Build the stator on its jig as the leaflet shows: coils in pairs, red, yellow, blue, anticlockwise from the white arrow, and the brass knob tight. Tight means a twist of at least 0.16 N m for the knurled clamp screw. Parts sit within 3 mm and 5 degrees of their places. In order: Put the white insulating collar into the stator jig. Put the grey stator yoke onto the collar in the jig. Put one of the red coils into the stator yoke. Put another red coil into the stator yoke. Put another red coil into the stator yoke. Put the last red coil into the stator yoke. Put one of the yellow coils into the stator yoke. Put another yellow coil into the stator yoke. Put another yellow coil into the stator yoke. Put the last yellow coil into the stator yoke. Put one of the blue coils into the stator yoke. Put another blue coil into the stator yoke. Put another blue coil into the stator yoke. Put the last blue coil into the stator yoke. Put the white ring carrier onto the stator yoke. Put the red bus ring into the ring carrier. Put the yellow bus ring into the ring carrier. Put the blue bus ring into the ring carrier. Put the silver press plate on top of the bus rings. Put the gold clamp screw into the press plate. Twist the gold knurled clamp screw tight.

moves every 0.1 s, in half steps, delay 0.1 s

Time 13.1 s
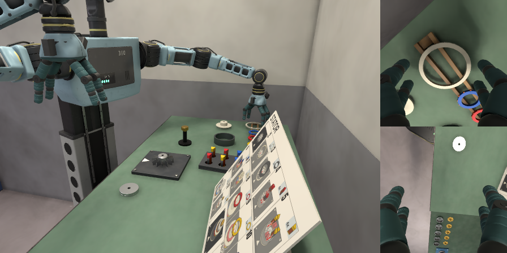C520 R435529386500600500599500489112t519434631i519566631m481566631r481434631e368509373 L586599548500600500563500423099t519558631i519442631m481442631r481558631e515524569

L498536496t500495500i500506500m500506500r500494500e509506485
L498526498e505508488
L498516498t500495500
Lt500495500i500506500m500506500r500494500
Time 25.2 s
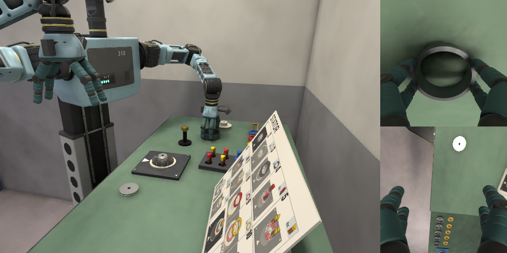C520 R435530385500600500599500489112t519434631i519566631m481566631r481434631e368509373 L526604517500600501461500408079t520547632i519453632m481453632r481547632e503521585

L493470485498504498500t499469496i500550488m500549488r500450488
L480456454500514500500t499467496i500552487m500551487r500448487
L463450417500524500500i500552486m500552486r500448486e548498450
L448454379500534500500
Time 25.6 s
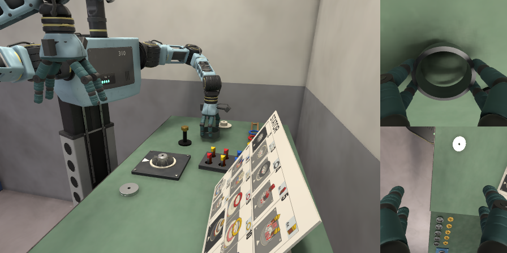C520 R435529386500600500599500489112t519434631i519566631m481566631r481434631e368509373 L525600514500600500457500410079t520547631i519453632m481453632r481547632e503521584

L436462354500542500500i500553486
L425470341500546500500
L415474340500548500500
L401476345498550500500e560506334
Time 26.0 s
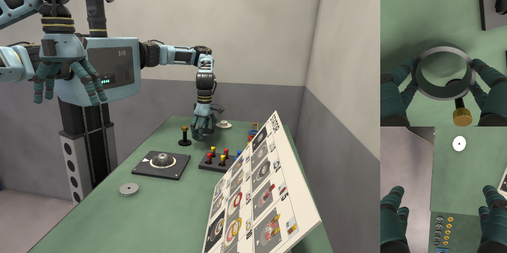C520 R435530385500600500599500489112t519434631i519566631m481566631r481434631e368509373 L515594491500600501438501421079t520547631i519453632m481453632r481547632e515522568

L388478354498550500500e543506329
L375478365498550500500e525506327
L366480374498548502500e507508328
L367484386498546502500e492508339
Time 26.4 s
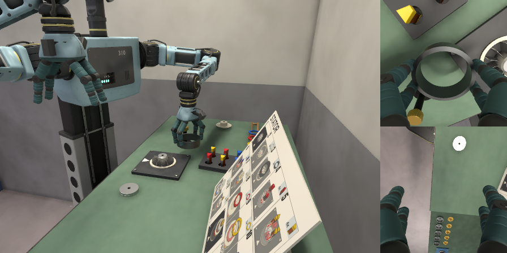C520 R435530385500600500599500489112t519434631i519566631m481566631r481434631e368509373 L498591468501600501419501441079t520547631i519453632m481453632r481547632e524523541

L378490399498542502500e478506352
L406500424498532502500
L436510448498522502500
L466510473
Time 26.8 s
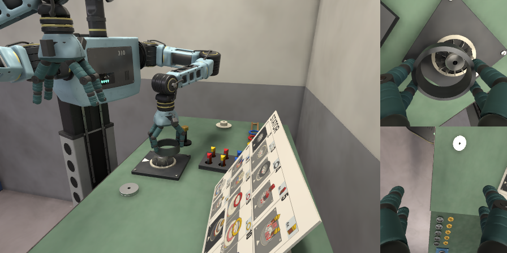C520 R435530385500600500599500489112t519434631i519566631m481566631r481434631e368509373 L481590453500600501409501458079t520547631i519453632m481453632r481547632e521524517

L485506491
hold
hold
L498498502498500500500
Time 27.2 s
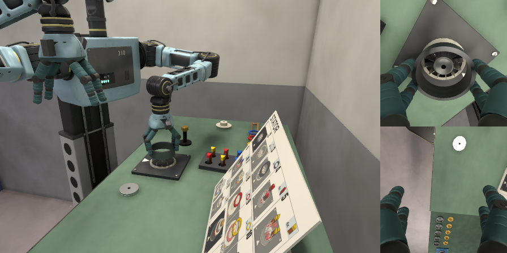C520 R435530385500600500599500489112t519434631i519566631m481566631r481434631e368509373 L477592450500600501407500463079t520547631i519453632m481453632r481547632e520526512

hold
hold
L502500504
L502504504
L502510504
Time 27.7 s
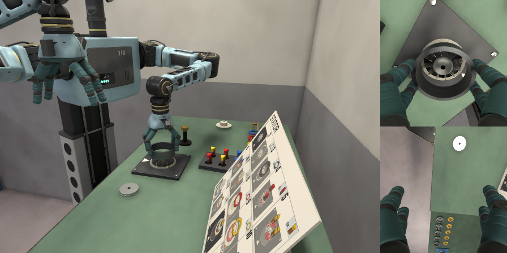C520 R435530385500600500599500489112t519434631i519566631m481566631r481434631e368509373 L477592450500600500407500463079t520547631i519453632m481453632r481547632e520526512

L500518504
L500524504
L500530502
L500528502
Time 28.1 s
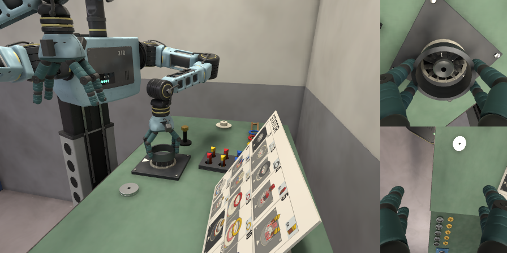C520 R435530385500600500599500489112t519434631i519566631m481566631r481434631e368509373 L477594450500600500407500463079t520547631i519453632m481453632r481547632e520527512

L500526502
hold
L500508504
hold
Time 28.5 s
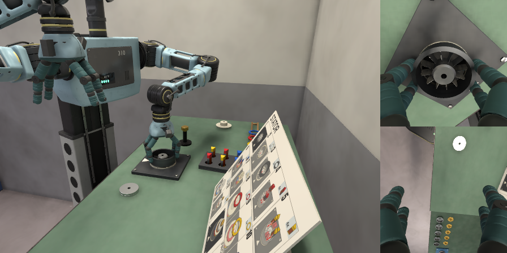C520 R435530385500600500599500489112t519434631i519566631m481566631r481434631e368509373 L477599450500600500407500463079t520547631i519453632m481453632r481547632e519530512

hold
Lt499475498i501541493m501540493r501459493
Lt500491500i500514500m500514500r500486500
Lt500501500i500499500m500499500r500501500
Lt500503500i500497500m500497500r500503500
Lt500505500i500495500m500495500r500505500
Lt499506500i500494500m500493500r500506500
Lt499506500i500494500
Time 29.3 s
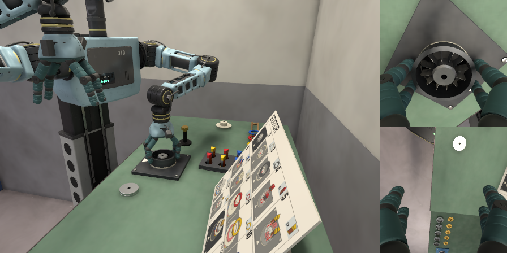C520 R435530385500600500599500489112t519434631i519566631m481566631r481434631e368509373 L477599450500600500407500463086t520551631i519449632m481450632r481551632e519530512

Lt499503499i500497499m500497499
L500496502t500501500
L500484502
L502470502500502500500t500494500i500505499m500504499r500496499
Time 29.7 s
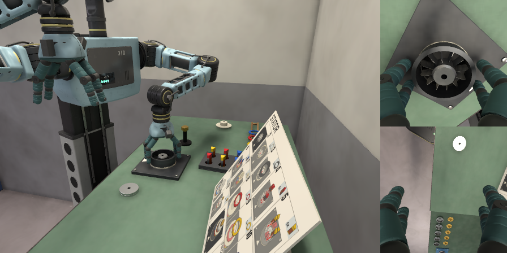C520 R435530385500600500599500489112t519434631i519566631m481566631r481434631e368509373 L477599450500600500407500463095t519556631i519445631m481445632r481555632e519530512

L516454503502512500500t500488500i500512500m500511500r500490500
L538446505504528500500t500488500i500512500m500512500r500489500
L574450506510554501500t500488500i500513500m500512500r500489500
L608462507514578501500t500488500i500512500m500512500r500489500e512462525
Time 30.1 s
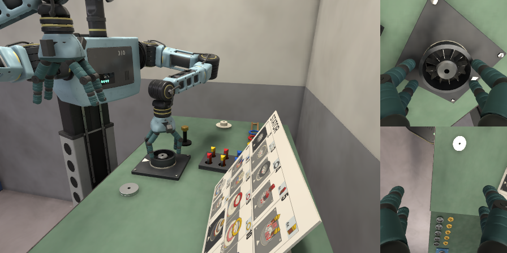C520 R435530385500600500599500489112t519434631i519566631m481566631r481434631e368509373 L479593450500600501405500468077t519546631i519453631m481453631r481548631e520527514

L634476507518598502500t500488500i500512500m500512500r500489500e508466519
L648484505520608500500t500488500i500512500m500512500r500489500
L656488503520614496500t500488500i500512500m500512500r500488500
L656490501521618492500t500490500i500512500m500512500r500488500
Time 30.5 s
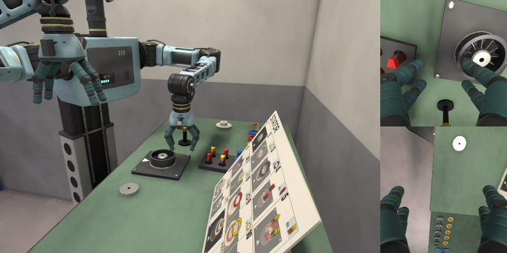C520 R435530385500600500599500489112t519434631i519566631m481566631r481434631e368509373 L498589451502600509401500514050t519532631i519466631m481466631r481536632e522521517

L656492501519620486500t500495500i500505500m500505500r500489500
L655492499517620483500t500497500i500505500m500505500r500494500e502476500
L653492499514620481500t500497499i500503499m500504499r500496499e503478506
L651492497512620479500t500492498i500510497m500511497r500491497e504482518
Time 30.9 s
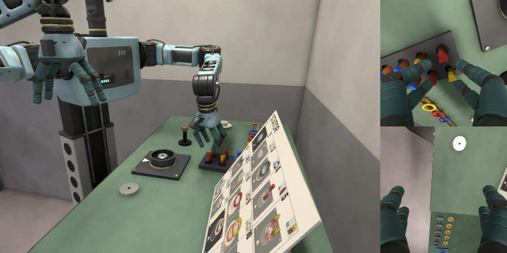C520 R435530385500600500599500489112t519434631i519566631m481566631r481434631e367509373 L523588450514598514429500571032t519523631i519476631m481475631r481524632e522519518

L647492498508618477500t500499500i500501500m500502500r500498500e506484527
L641492498504616474500
L625498499502606476500t500504501r500503501
L606502499500592480500
